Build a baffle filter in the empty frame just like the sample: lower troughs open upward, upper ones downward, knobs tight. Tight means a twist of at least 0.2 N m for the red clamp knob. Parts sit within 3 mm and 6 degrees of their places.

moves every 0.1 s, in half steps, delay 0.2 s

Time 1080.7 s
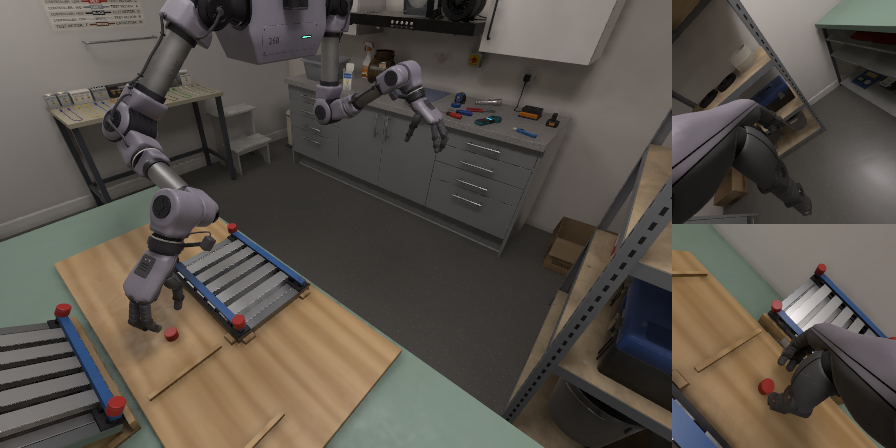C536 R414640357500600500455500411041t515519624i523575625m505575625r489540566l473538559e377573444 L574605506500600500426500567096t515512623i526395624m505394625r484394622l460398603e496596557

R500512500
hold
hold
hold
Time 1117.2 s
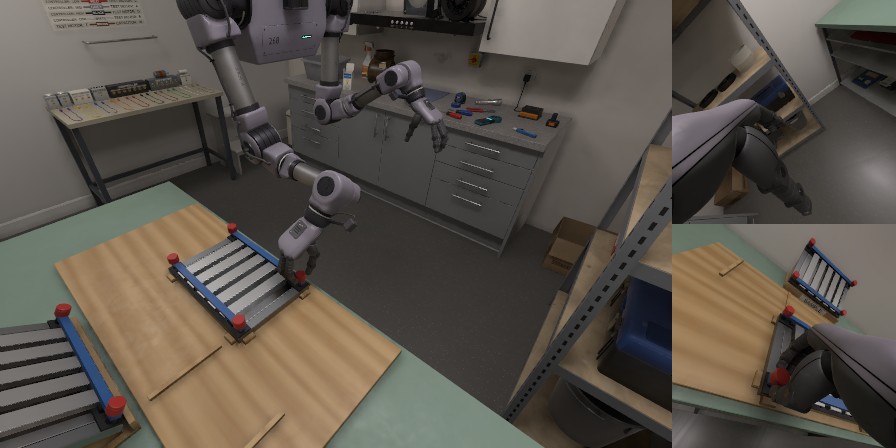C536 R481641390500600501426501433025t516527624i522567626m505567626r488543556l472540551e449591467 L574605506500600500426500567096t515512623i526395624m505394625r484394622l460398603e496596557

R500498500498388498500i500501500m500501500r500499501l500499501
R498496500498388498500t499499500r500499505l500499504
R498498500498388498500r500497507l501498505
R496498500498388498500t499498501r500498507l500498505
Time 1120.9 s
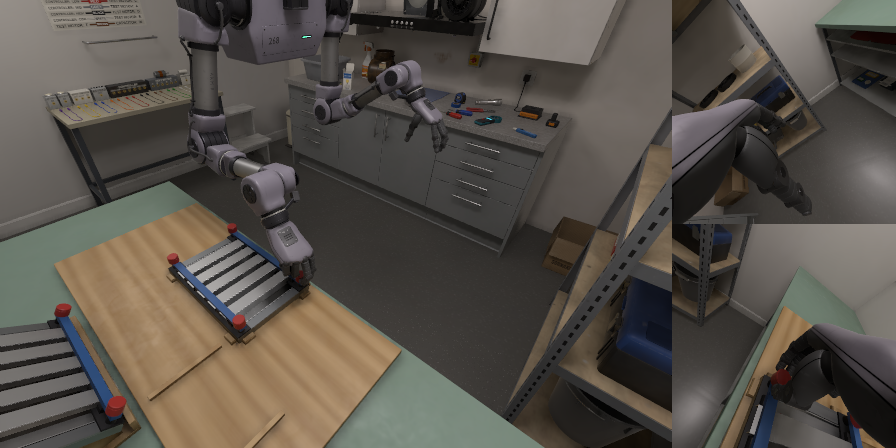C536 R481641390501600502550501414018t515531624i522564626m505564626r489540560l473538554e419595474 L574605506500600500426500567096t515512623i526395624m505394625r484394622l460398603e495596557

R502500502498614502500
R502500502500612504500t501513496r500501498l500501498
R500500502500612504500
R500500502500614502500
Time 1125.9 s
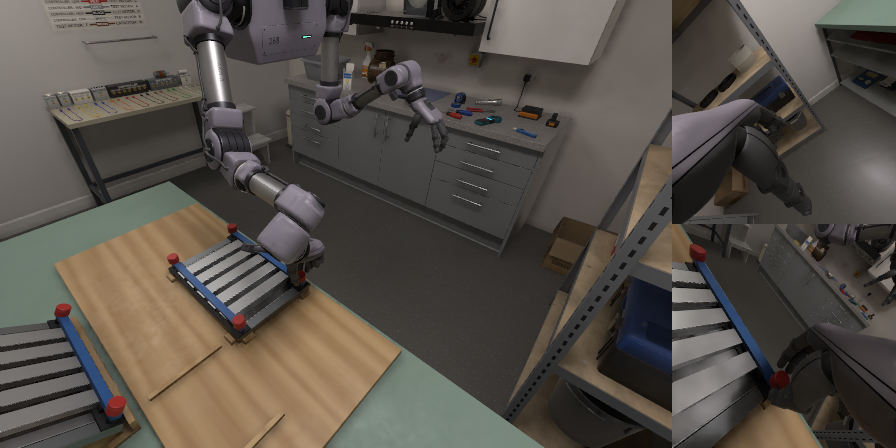C536 R481641390501600500528500596030t515524624i522569625m505569625r489540566l473537559e436582432 L574605506500600500426500567096t515512623i526395624m505394625r484394622l460398603e496596557

R496502500500606500500t500499500i500496500m500496500
R498500502500610498500i500496500m500496500
R500498502500612498500t500505499i500498500m500498500
R498498500500612498500t501518495i500494498m500494497r500500498l500500498
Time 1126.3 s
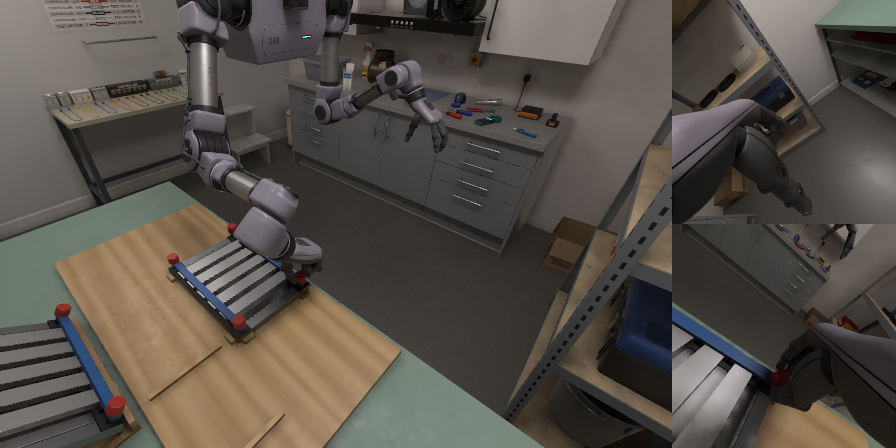C536 R481642390499600500574501567022t515528624i522565625m505565625r489540566l473537559e420585436 L574605506500600500426500567096t515512623i526395624m505394625r484394622l460398603e496596557

R498500500498612498500t503528490i499488495m500488494r500500497
R500500500498612498500t503528489i499486495m500485493r500500497l500500497
R500498502498610498500i499485495m500485493r500500497
R500498502498612500500t504527489r500500497l500500498
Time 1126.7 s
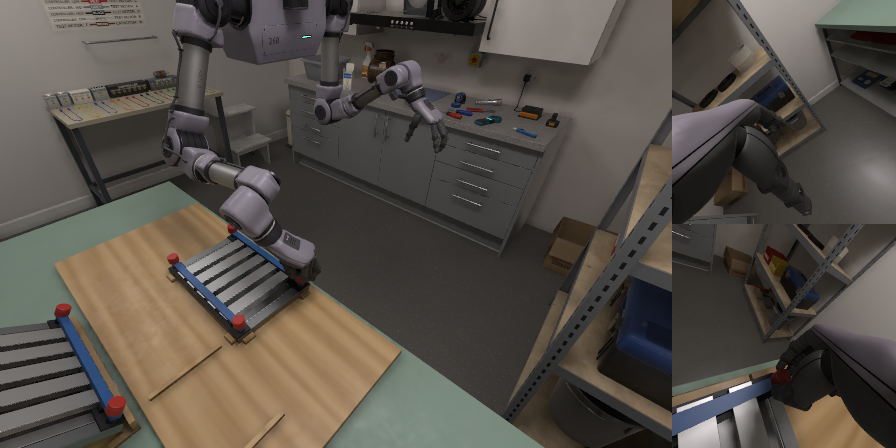C536 R481642390499600501598501479017t515532623i522564625m505564625r489540563l473537558e404590455 L574605506500600500426500567096t515512623i526395624m505394625r484394622l460398603e496596557

R500498502498610502500r500500497l500500498
R500498500498612502500r500501497l500500498
R500498502498614502500
R500498502498612504500r500501498l500501498
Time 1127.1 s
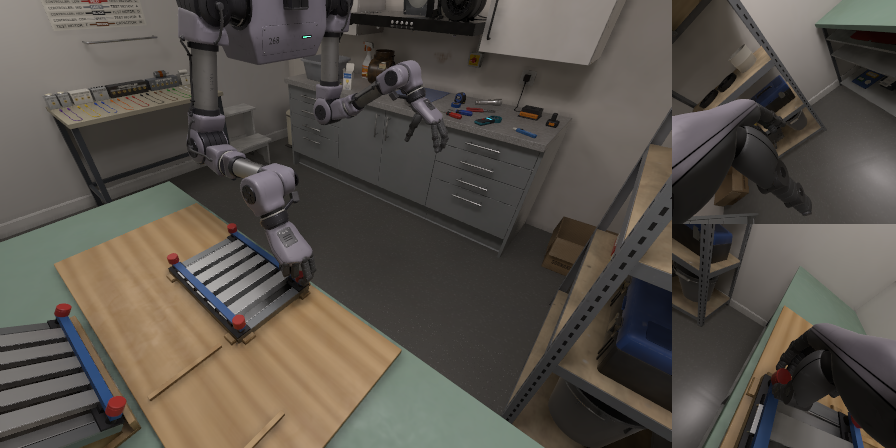C536 R481641390501600502550501414017t514532623i522564625m505564625r489540560l473537555e418595474 L574605506500600500426500567096t515512623i526395624m505394625r484394622l460398603e495596557

R500500502500612504500
R500500502500612502500i499484494m500484493r500501498l500501498
R498498504500610502500
R498498504500612504500
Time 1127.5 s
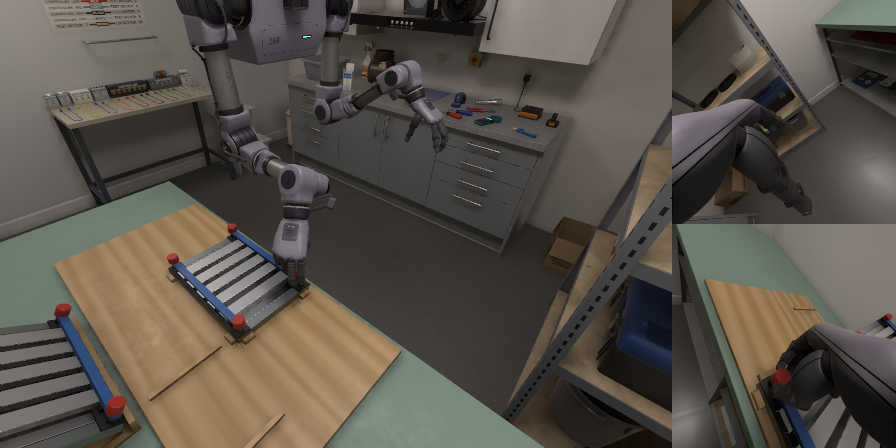C536 R481642390501600501469501405017t515532623i522564625m505564625r488541557l473538553e438595476 L574605506500600500426500567096t515512623i526395624m505394625r484394622l460398603e495596557

R500500504502614504500r500501499l500501499
R500500504502610502500
R498498504502588502500
R498498504502568502500
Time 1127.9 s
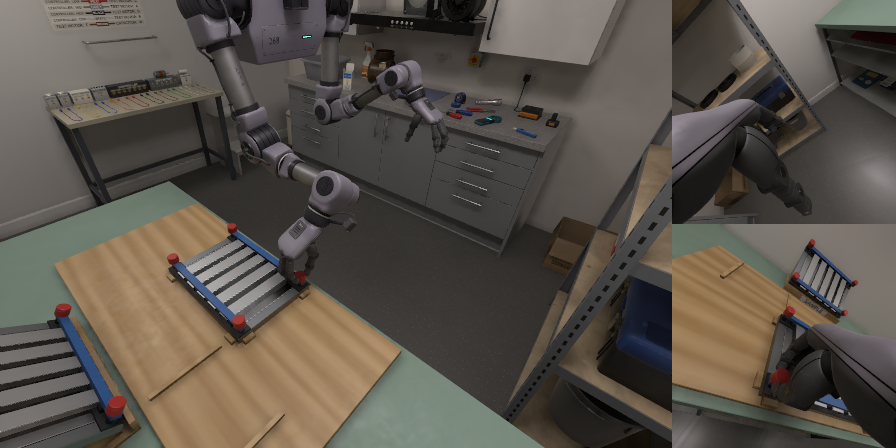C536 R481641390501600499409501459017t516532623i522564625m505564625r488543556l472539551e454589462 L574605506500600500426500567096t515512623i526395624m505394625r484394622l460398603e495596557

R500498504502538502500
hold
hold
hold
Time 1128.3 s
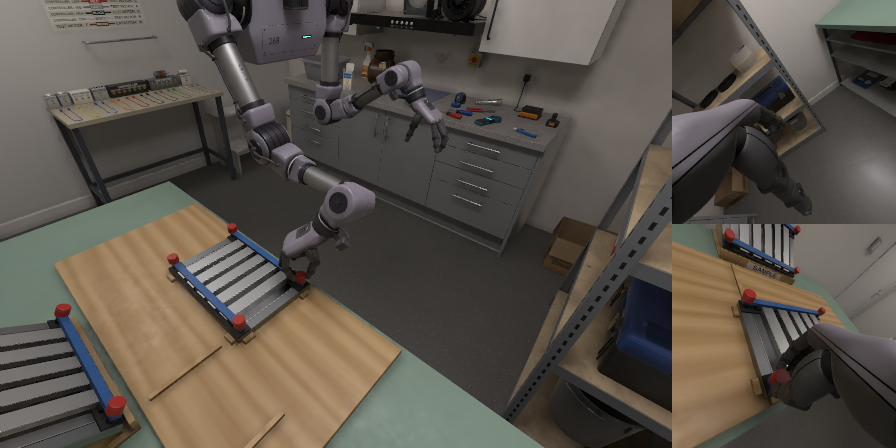C536 R481641390500600499400500499017t516532624i522564625m505563625r488543555l472540551e458586455 L574605506500600500426500567096t515512623i526395624m505394625r484394622l460398603e495596557

R498500504502496500500t501514496i499492498m500493497
R500500502502494500500t499500500i500499500m500499500
R500500502502492500500t500499500i500501500m500501500
R500500502500490500500
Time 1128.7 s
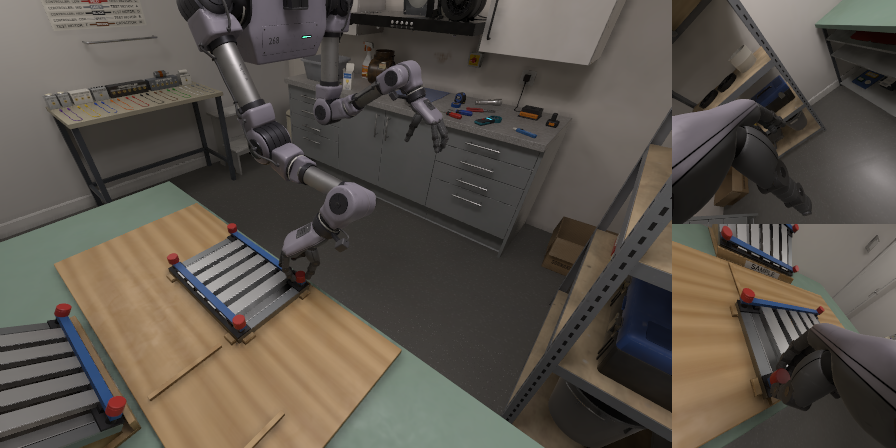C536 R481641390500600500400500499018t516531624i522564625m505563625r488543555l472540551e458585454 L574605506500600500426500567096t515512623i526395624m505394625r484394622l460398603e495596557

R500500502500484500500t500500499i500501500m500501500
R500500502500474500500i500501500m500501500
R500500502500440500500t499496500i500505500m500505500r500500501
R502502502500406498500t499494501i501505500m500505500r500498505l500499504
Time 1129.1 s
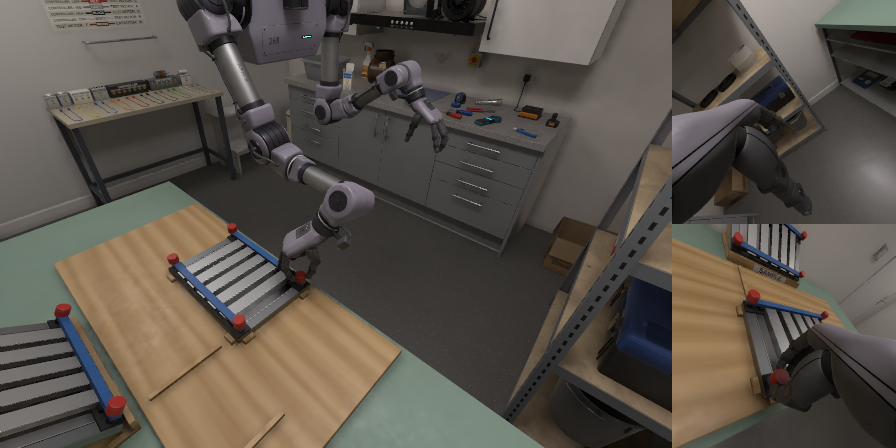C536 R481641390500600500401500486022t517529624i522567625m505565625r488543555l472540551e456587457 L574605506500600500426500567096t515512623i526395624m505394625r484394622l460398603e495596557

R500502504500390500500r500497506
R498500502498388500500t499498500i500501500r500498507l500499505
R500498500498390498500i500499500r500499505l500499505
R498498500498388498500r500500504
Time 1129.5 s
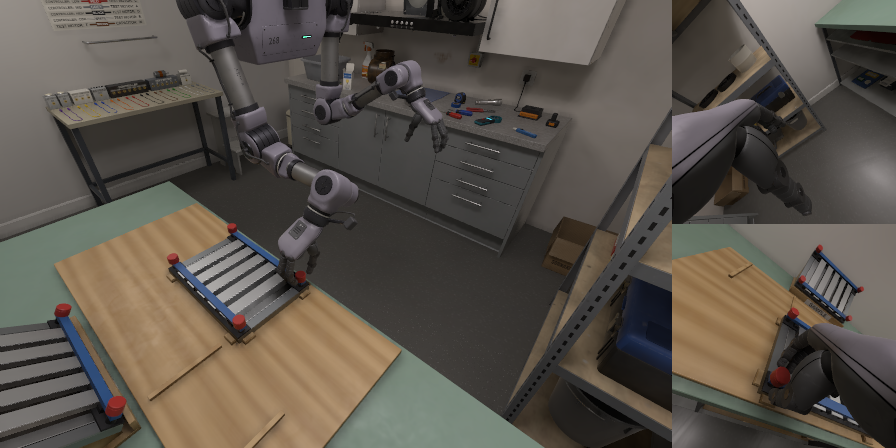C536 R481642390500600501430501429032t516523624i523571625m505570625r489540561l473539554e448592468 L574605507500600500426500567096t515512623i526395624m505394625r484394622l460398603e496596557

R498500500498386498500
R498500500498388498500l500500501
R498498500498388498500
R498498500500388498500
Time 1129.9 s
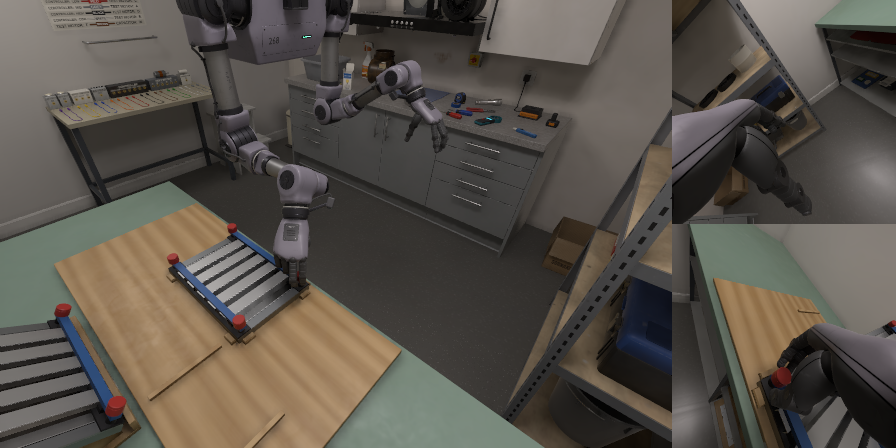C536 R481642391499600501516501401032t515524624i523570625m505570625r489540566l473538559e426596477 L574605506500600500426500567096t515512623i526395624m505394625r484394622l460398603e496596557

R498498498500388498500
R498496498500388496500
R500496498502388496500
R500498498502388498500
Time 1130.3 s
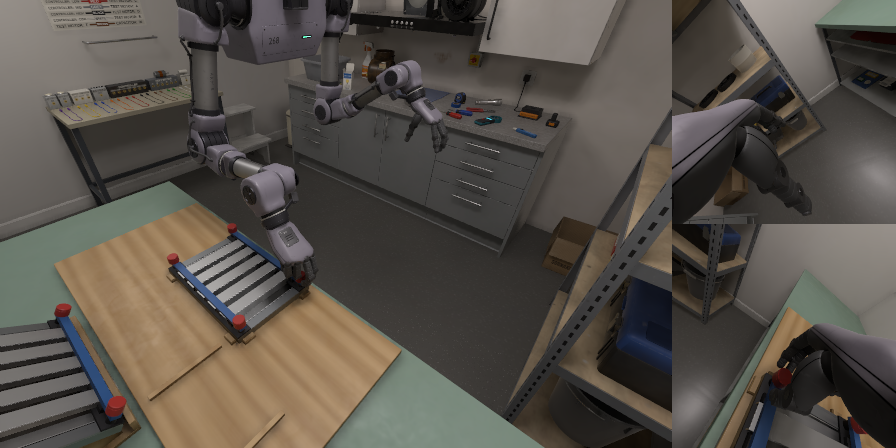C536 R481642391499600500584501446032t515524624i523570625m505570625r489540566l473538559e407593464 L574605506500600500426500567096t515512623i526395624m505394625r484394622l460398603e496596557

R500498498502386498500
R498498498502386498500
R500496496502390498500
R502496496502388498500
